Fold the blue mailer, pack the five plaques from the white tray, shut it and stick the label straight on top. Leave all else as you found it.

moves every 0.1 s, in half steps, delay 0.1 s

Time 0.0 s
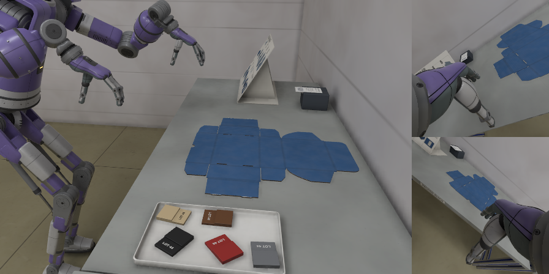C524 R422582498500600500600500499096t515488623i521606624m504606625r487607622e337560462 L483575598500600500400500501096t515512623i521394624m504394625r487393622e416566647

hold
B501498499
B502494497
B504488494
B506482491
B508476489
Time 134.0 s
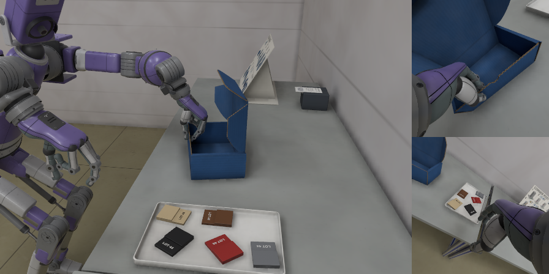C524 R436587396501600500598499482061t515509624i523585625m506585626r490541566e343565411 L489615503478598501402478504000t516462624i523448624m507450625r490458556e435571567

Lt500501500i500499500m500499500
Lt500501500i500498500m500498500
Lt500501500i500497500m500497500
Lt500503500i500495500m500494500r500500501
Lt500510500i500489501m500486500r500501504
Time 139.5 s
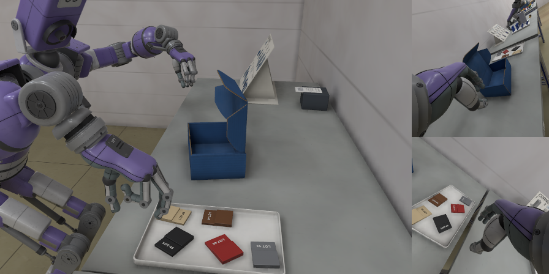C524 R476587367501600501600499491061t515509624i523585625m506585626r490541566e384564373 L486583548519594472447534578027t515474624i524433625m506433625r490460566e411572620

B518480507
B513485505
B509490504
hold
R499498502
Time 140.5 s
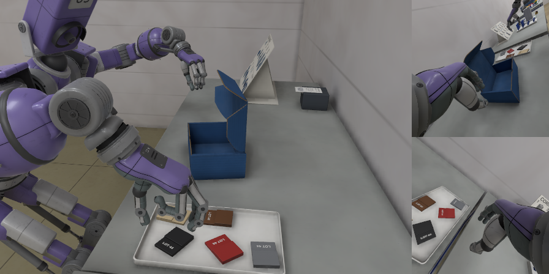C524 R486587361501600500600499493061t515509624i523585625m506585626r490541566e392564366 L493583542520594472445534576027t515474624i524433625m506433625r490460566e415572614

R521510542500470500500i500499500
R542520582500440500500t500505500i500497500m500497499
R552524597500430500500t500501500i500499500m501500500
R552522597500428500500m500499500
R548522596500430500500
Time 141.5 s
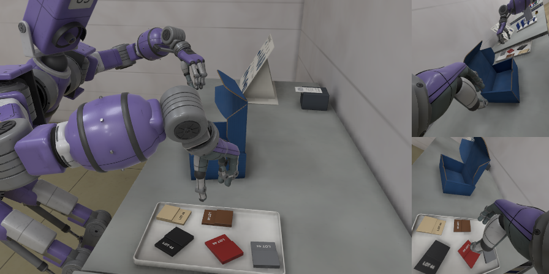C524 R508597405500600501551499586058t515510624i523584625m506583625r490541566e430565379 L493584542520594472445534576027t515474624i524433625m506433625r490460566e415573613

R526558550501446498500
R511570524500460500500
R504552507500478500500
R502524501500490500500
hold
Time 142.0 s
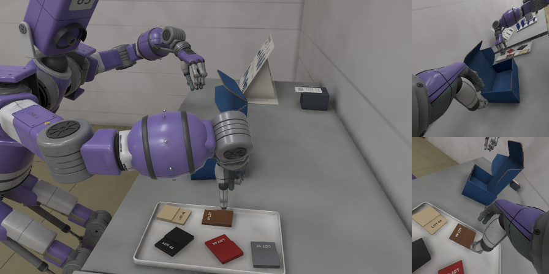C524 R513611414500600502516498599058t515510624i523584625m506583625r490541566e441570389 L493583542520594472445534576027t515474624i524433625m506433625r490460566e415573613

hold
R500500500
hold
R499504498498500499500
R490526484494500498500
R483548474492502500500
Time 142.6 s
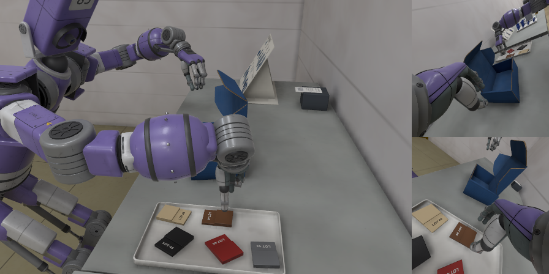C524 R512614413500600499515501599058t515510624i523584625m506583625r490541566e440571388 L493583542520594472445534576027t515474624i524433625m506433625r490460566e415573613

R486548479493502502500e481508488
R491534487496500501500
R497522495
R499516498498500499500
R500508494
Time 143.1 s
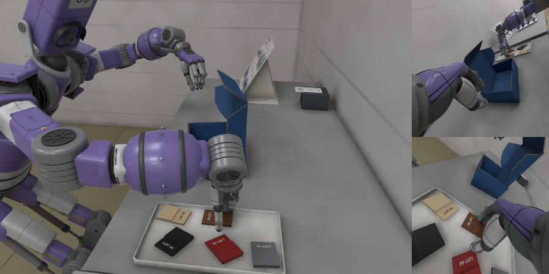C524 R510623409500600496515504599058t515510624i523584625m506583625r490541566e438573386 L493584542520594472445534576027t515474624i524433625m506433625r490460566e415572614

R497506489
R496506484
R497506482m501500500
R497506482i501499500
R498504485i501498500
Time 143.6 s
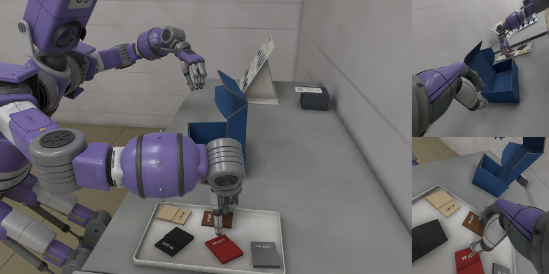C524 R510623407500600496515504599059t515510624i523585625m506584625r490541566e437573385 L493583542520594472445534576027t515474624i524433625m506433625r490460566e415572614

R499494491i500498501
R500480500499500502500i500498501
R512468516504500499500
R520464529509500499500
R516476524506500500500i500501499
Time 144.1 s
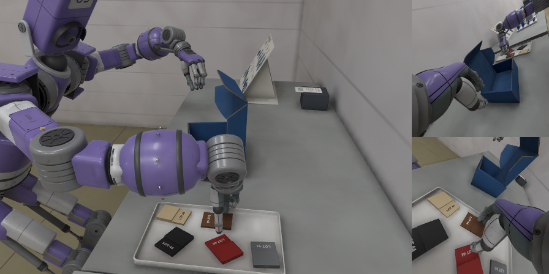C524 R511618407500600498515502599058t515510624i524583626m507584625r490541566e439572387 L493583542520594472445534576027t515474624i524433625m506433625r490460566e415572614

R507488512504500499500
hold
R500500500
hold
hold
R498520506500498500500
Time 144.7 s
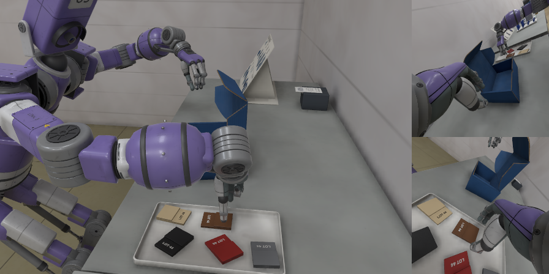C524 R513616410501600501515499599059t515510624i524584625m507584625r490541566e440572388 L493583542520594472445534576027t515474624i524433625m506433625r490460566e415572614

R495540509500496500500
R496542507
R498536501
R500522500
R500514500t500503500i500497500m499497500
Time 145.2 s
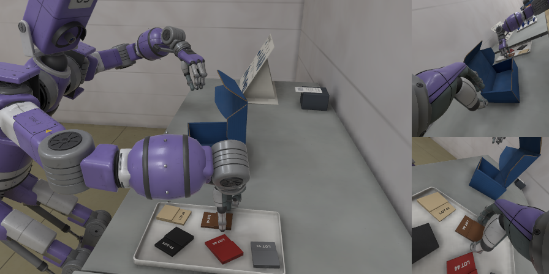C524 R512625411501600501514499599058t515510624i524584625m507582625r490541566e439576388 L493583542520594472445534576027t515474624i524433625m506433625r490460566e415572614

Rt500508500i500491500m499493500
R499506502499500502500t500512500i500488500m500490501
Rt500504500i499499500m500499500
Rt501510499i499499500m500499499r500500498
R502504501t501516498i499497500m500497499r500500497
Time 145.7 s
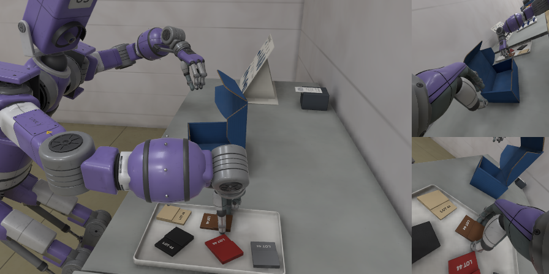C524 R512625411500600501514499599050t515512625i524578625m506577625r490541566e440576388 L493583542520594472445534576027t515474624i524433625m506433625r490460566e415572614

R502502501m500495499
R500492500t501516498i500492499m500492499r500500497
R499478502i500491499r500500497
R498456506e494474494
R493440515500506500500r500501497
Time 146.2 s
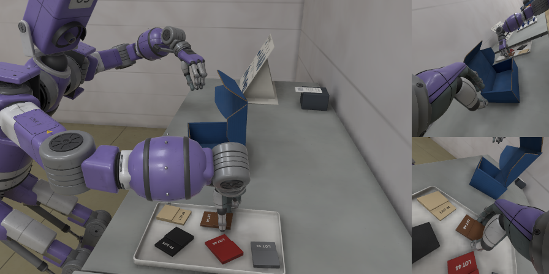C524 R512622412500600501514499599047t515515624i524578626m507577625r490541561e439573388 L493583542520594472445534576027t515474624i524433625m506433625r490460566e415572614

R479442540500520500500
R464452569500532500500
R456460587500540500500i499492499r500501498
R454462595502542501500
R451466598502542501500e465478477
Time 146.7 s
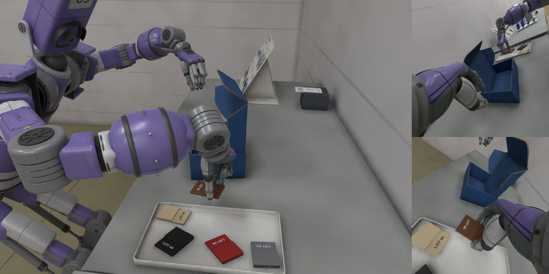C524 R504608427500600500538500592047t515515624i524578626m507577625r490542557e428569378 L493583542520594472445534576027t515474624i524433625m506433625r490460566e415572614

R454468597502544501500e481476488
R463474600502546501500e503476503
R472480604502546501500
R484492608502546501500
R494498607502548501500m499492498r500501499
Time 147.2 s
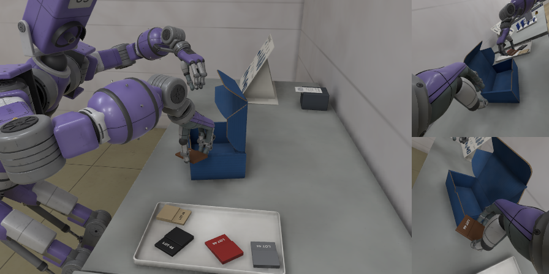C524 R494602455501600500572500569047t515515624i524578626m507577625r490542557e432562381 L493583542520594472445534576027t515474624i524433625m506433625r490460566e415572614

R506500609502548499500e578480572
R517500608502548499500e583476590
R528502605500546500500e582478607
R537502604500546500500e575482617
R536504599500544500500e563490622
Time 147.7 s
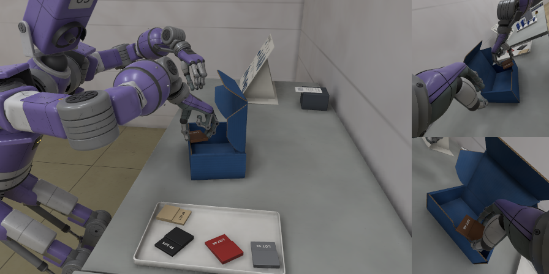C524 R498602484501600500595499531047t515515624i524578626m506577625r490543556e454557407 L493583542520594472445534576027t515474624i524433625m506433625r490460566e415572614

R532504587500538500500e546492615
R522502557501524498500e525496575
R511500526501512498500e509498532
hold
hold
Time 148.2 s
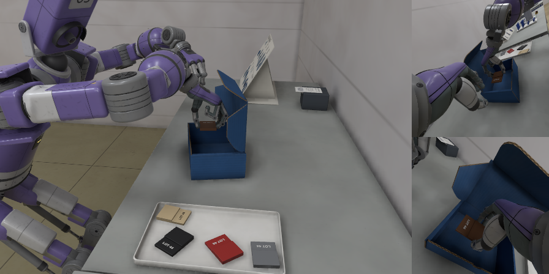C524 R504602500501600500600499507047t515515624i524578626m506577625r490543556e460555425 L493583542520594472445534576027t515474624i524433625m506433625r490460566e415572614

hold
hold
R510538501
R520576504
R518588503e505544504
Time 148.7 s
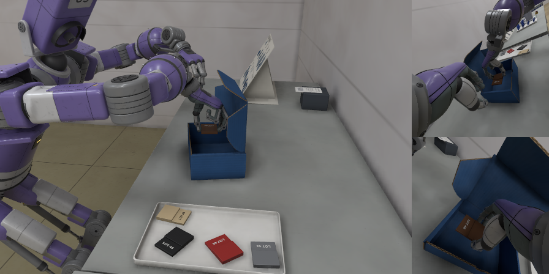C524 R507613501501600500600499507047t515515624i524578626m506577625r490543556e461561425 L493584542520594472445534576027t515474624i524433625m506433625r490460566e415572614

R510576501e503536503
R504556499e501530498
R502538499e501522502
R500524500e500514500
R499516502t500512498i499494499m500494498e500508500
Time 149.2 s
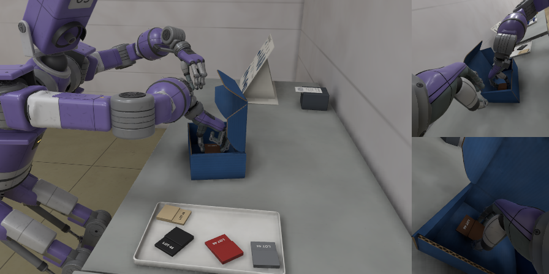C524 R508625501501600500600499507047t515515624i524578626m506577625r490543556e462568426 L493583542520594472445534576027t515474624i524433625m506433625r490460566e415572614

R500506500t500504500i500498500m500498500
Rt500499500i500501500m500501500
Rt500499500i500502500m500501500
Rt500498500i500502500m500502500
Rt500497500i500502500m500502500
Rt500494500i500504500m500506500r500499502
Rm500505500r500499505
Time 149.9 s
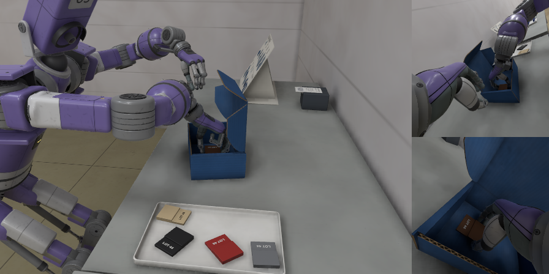C524 R508625501501600500600499507054t515513624i524581626m506581625r490543556e462568426 L493583542520594472445534576027t515474624i524433625m506433625r490460566e415572614

Rt500494500r500499505
Rr500499505
R498500499t500496500r500499505
R498484499r500499504
R498462499r500499503
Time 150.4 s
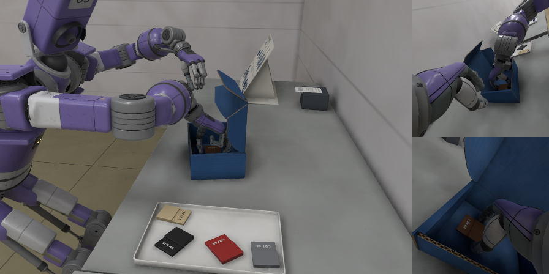C524 R508624501501600500600499507062t515507624i524584626m506584625r490541564e462567426 L493583542520594472445534576027t515474624i524433625m506433625r490460566e415572614

R494432500t500502500
R485412495500498500500t500503500m500499500e493448488
R476416476500490500500t500505500i500498500m500498500
R470440453500482500500t500502500i500499500m500499500
R468464427501472502500
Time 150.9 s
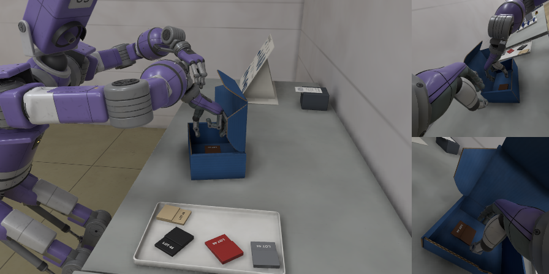C524 R504606497502600500599498512058t515510624i524583626m506583625r490540566e458557418 L493583542520594472445534576027t515474624i524433625m506433625r490460566e415572614

R464480407499464502500i500501500
R462490398500460500500e431504383
R466492400500460500500
R475494398499460502500
R485498393499458502500
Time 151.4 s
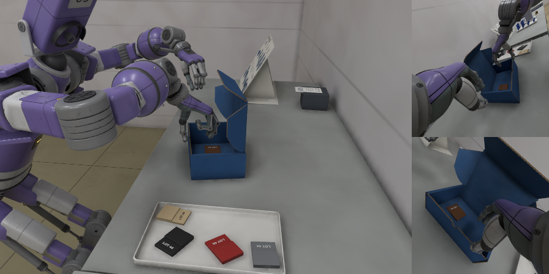C524 R494602472502600500589498545058t515510624i524583626m506583625r490540566e440559388 L493583542520594472445534576027t515474624i524433625m506433625r490460566e414572614

R496502392501456502500
R501506396501456502500
R497512394500458500500
R489520398498460499500
R482528396498458499500
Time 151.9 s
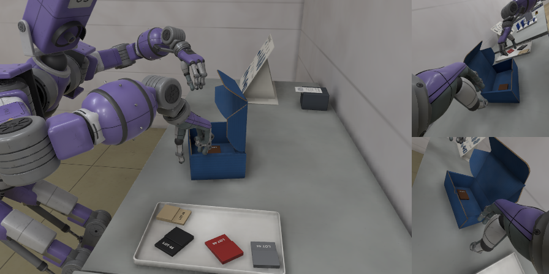C524 R492603443501600501565499576058t515510624i524583626m506583625r490540566e421566374 L493583542520594472445534576027t515474624i524433625m506433625r490460566e414572614

R478534401499460502500e453510477
R478534408499462502500
R480528416500464500500
R486518443500476500500
R495508475498490499500
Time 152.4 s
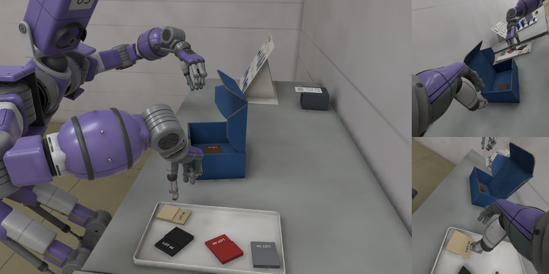C524 R487611418500600502535498594058t515510624i524583626m506583625r490540566e412568370 L493583542520594472445534576027t515474624i524433625m506433625r490460566e415573614

R498504493
hold
hold
hold
hold
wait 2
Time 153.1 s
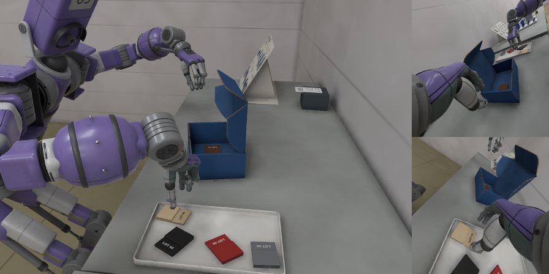C524 R486612416500600501533499595058t515510624i524583626m506583625r490540566e412569370 L493583542520594472445534576027t515474624i524433625m506433625r490460566e415573613

R499500502
hold
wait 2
R480524492495500503500
R459548485493502504500
R462546486493502502500
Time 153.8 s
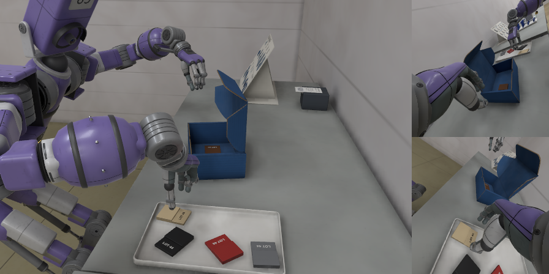C524 R483616416499600499533502595058t515510624i524583626m506583625r490540566e408569369 L493584542520594472445534576027t515474624i524433625m506433625r490460566e415573614

R477534493
R490526497498500501500
R497518497
R497508495
R495506488
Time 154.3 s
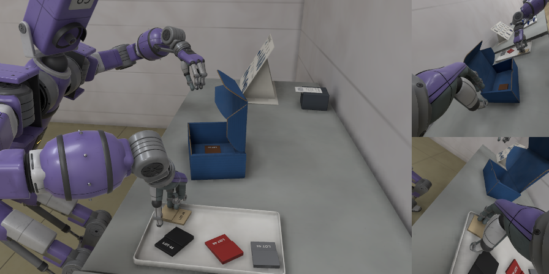C524 R479623414499600496533504594059t515510624i524584625m506583625r490540566e405570368 L493583542520594472445534576027t515474624i524433625m506433625r490460566e415573614

R496506486
R495506484
R495506484i500498500
R494504486m501500500
R497496491
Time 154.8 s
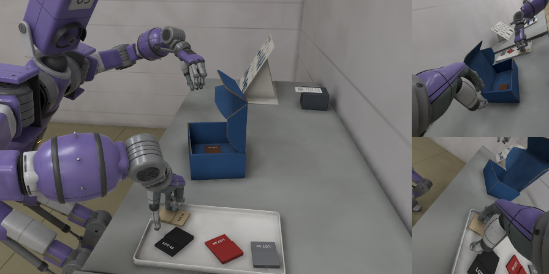C524 R478623411499600497533504594059t515510624i524585625m506584625r490540566e403570367 L493583542520594472445534576027t515474624i524433625m506433625r490460566e415573614

R501488496499500502500
R513478504502500501500
R526474510504500499500
R534476512505500497500m499500500
R534480512505500497500i500501500e527494508
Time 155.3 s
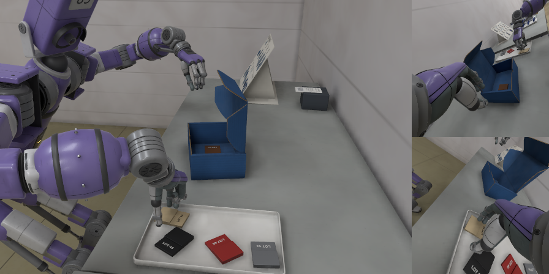C524 R481618411499600499533502594058t515510624i524583625m507584625r490540566e407570368 L493583542520594472445534576027t515474624i524433625m506433625r490460566e415573613

R522486509505500497500e519492506
R511492504
hold
R502498501
hold
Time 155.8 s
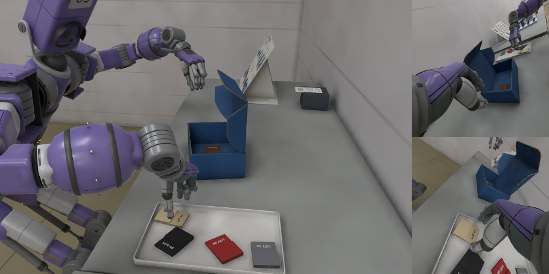C524 R485616413500600501533499594059t515510624i524584625m506584625r490540566e410569369 L493583542520594472445534576027t515474624i524433625m506433625r490460566e415572614

hold
R483518509
R468536517
R473540513
R488534507
R495528503
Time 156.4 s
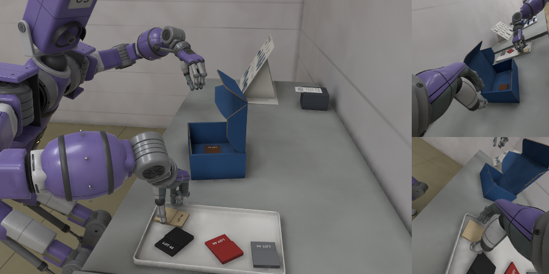C524 R480624416500600501533499594059t515510624i524583625m506584625r490540566e406570368 L493583542520594472445534576027t515474624i524433625m506433625r490460566e415572614

R500518500t500503500i500497500m500497500
Rt500508500i500492500m500492500
R500504500t500512500i500488500m500488500
Rt500502500i500499500m501500500
Rt500507500i499500500m500500499r500500499
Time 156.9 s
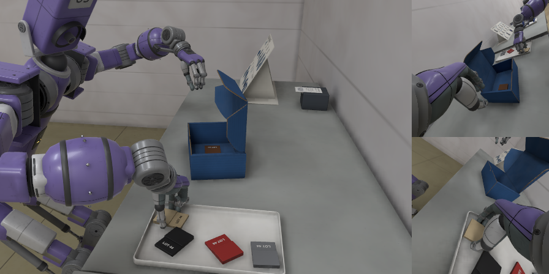C524 R480625415500600501534499594049t515512625i524576626m506576626r490540566e406571368 L493583542520594472445534576027t515474624i524433625m506433625r490460566e415572614

Rt500513498i499498499m500498499r500500497
R500502500t501516498i499494499m500494499
R500492500r500500497
R499476502t501515498i500491499m500492498r500500497
R502454507501504498500
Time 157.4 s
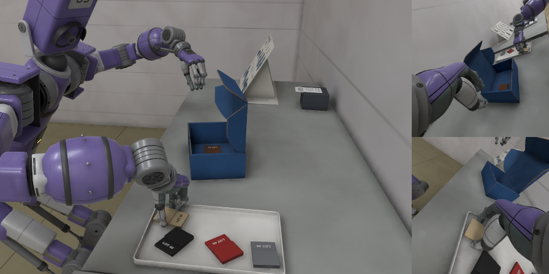C524 R480622416500600501534499594048t515515624i524577625m507578625r490541561e406570368 L493583542520594472445534576027t515474624i524433625m506433625r490460566e415572614

R509436517500510500500r500500497
R521438546500524500500r500501497
R535450578500538500500
R540456594500546500500e551482518
R543458599500550500500i499492499r500501498e560476523
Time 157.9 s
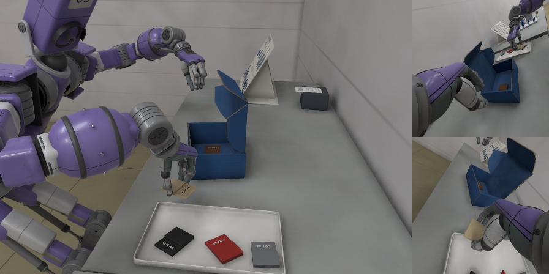C524 R487608430500600500557500582047t515515624i524577625m507577625r490542558e413567370 L493583542520594472445534576027t515474624i524433625m506433625r490460566e415572614

R538462602502552499500
R528470605502552499500
R515482609500556500500
R506492609500558500500
R516496605501556498500e592470581
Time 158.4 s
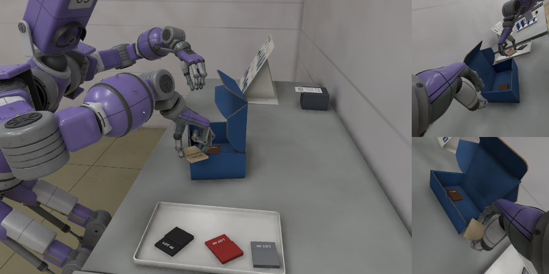C524 R493602459500600500590500544047t515515624i524577625m507577625r490542556e434561383 L493583542520594472445534576027t515474624i524433625m506433625r490460566e415572614

R530500601501552498500
R546504587501544498500
R558506570500536500500
R544504541500522500500
R521502519
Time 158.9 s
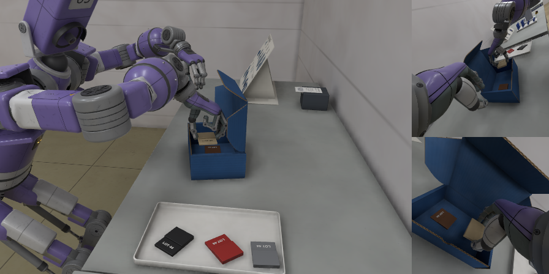C524 R505602481501600500600499508047t515515624i524577625m507577625r490542556e453557407 L493584542520594472445534576027t515474624i524433625m506433625r490460566e415573613

R505502504500502500500
hold
hold
R500500500501500498500
hold
hold
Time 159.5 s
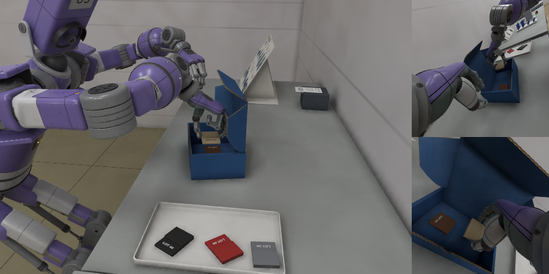C524 R505602481502600500600498507047t515515624i524577625m507577625r490542556e454558407 L493583542520594472445534576027t515474624i524433625m506433625r490460566e415573613

R512538502
R522576503499500502500e509534511
R518588501e506538506
R510576501e505538506
R504560499e502532501
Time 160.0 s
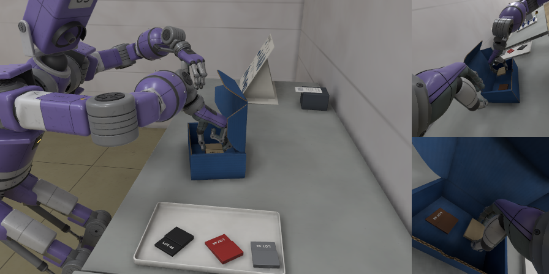C524 R509617481500600500600500507047t515515624i524577625m507577625r490542556e455566409 L493584542520594472445534576027t515474624i524433625m506433625r490460566e415572614

R502538499
R500524500
R500514500t501511499i499494499m499494499r500501500
Rt500504500i500498500m500498500r500501500
R500502500t500499500i500501500m500501500r500499500
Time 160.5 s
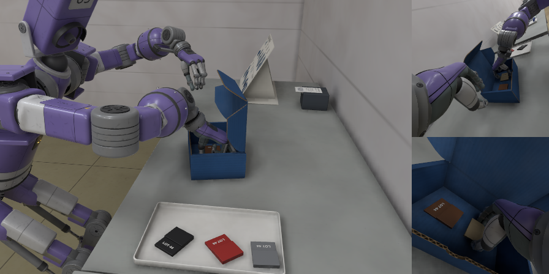C524 R509625481501600500600499507048t515515624i524577625m506577625r490543556e456569409 L493583542520594472445534576027t515474624i524433625m506433625r490460566e415573614

Rt500499500i500501500r500499500
Rt500498500i500502500m500502500
Rt500497500i500502500m500502500
Rt500495500i500505500m500505500r500500502
Rt500494500r500499505
Rt500494500r500499505
Rr500499506
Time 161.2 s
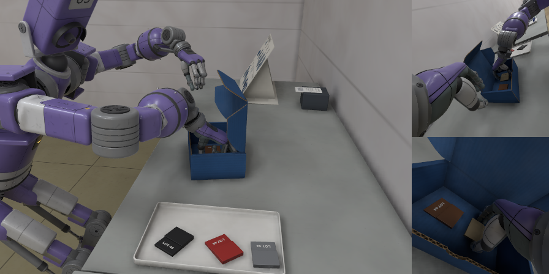C524 R509625481501600500600499507059t515510624i524584625m506584625r490541560e456569409 L493583542520594472445534576027t515474624i524433625m506433625r490460566e415573613

R500498500r500499505
R500484500t500497500
R498462499t500499500r500500502
R492434500t500502500r500500501
R484412497t500501500i500501500m500501500e494450494
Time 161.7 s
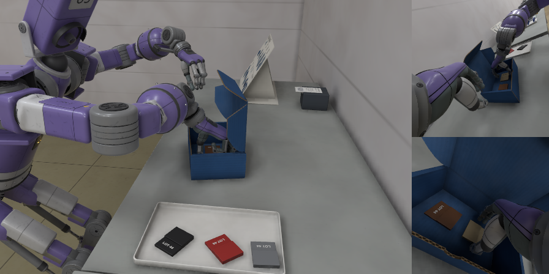C524 R508617481501600500600499507062t515507624i524584625m506584625r490540566e455566409 L493583542520594472445534576027t515474624i524433625m506433625r490460566e415573613

R469418484500504500500
R457436470500508500500i500501500
R445458448499510502500
R443478432499514502500
R458490418500520500500e452490437
